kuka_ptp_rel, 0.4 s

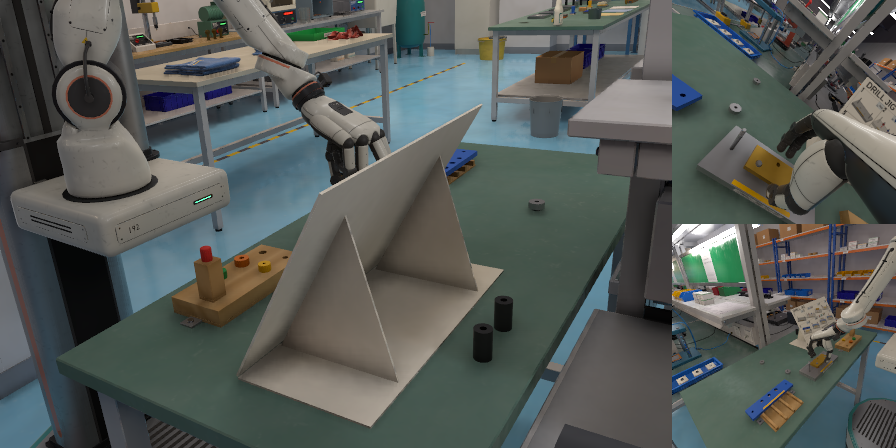R joints -53 9 139 -93 36 116, 418 304 61, 7 -1 -100, 100 5 7, 60, tips 21 26 177, 34 107 178, 9 107 178, -14 58 90, -31 56 81. Torso joints 505. Base. Camera 1080 -646 465, -57 73 -37, 81 59 -7

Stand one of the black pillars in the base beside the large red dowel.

PTP_REL {A1 6.26, A2 -6.59, A3 -0.58, A4 14.21, A5 -1.64, A6 -18.70}
GRIP(36.2)
SET_thumb({thumb_x 0.1, thumb_y 9.2, thumb_z 0.0})
SET_index({index_x -0.5, index_y -9.0, index_z -0.1})
SET_middle({middle_x 0.0, middle_y -9.7, middle_z 0.0})
SET_ring({ring_x 0.0, ring_y -0.5, ring_z 2.1})
SET_little({little_x -0.1, little_y -0.5, little_z 1.4})
